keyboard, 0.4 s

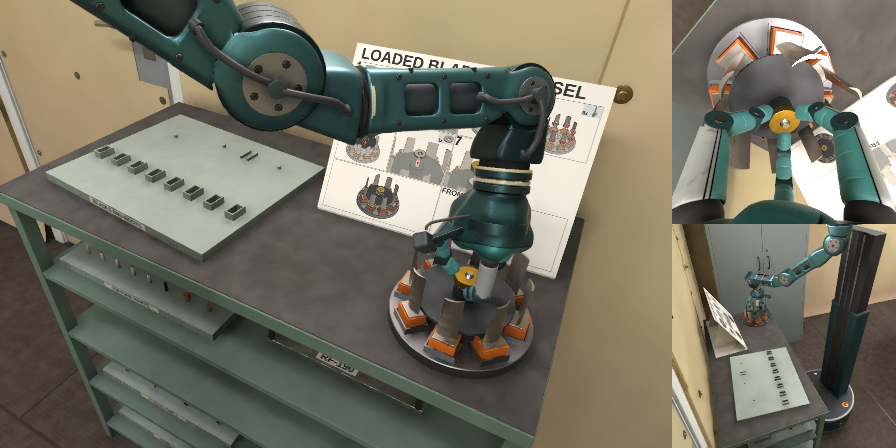R 194 436 483, 3 97 24, 9 -24 97, 30, tips 0 -23 151, 20 12 152, -20 12 152. Base. Camera 523, 2 59 80, 100 -4 0

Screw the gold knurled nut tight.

> f1 e43 x15
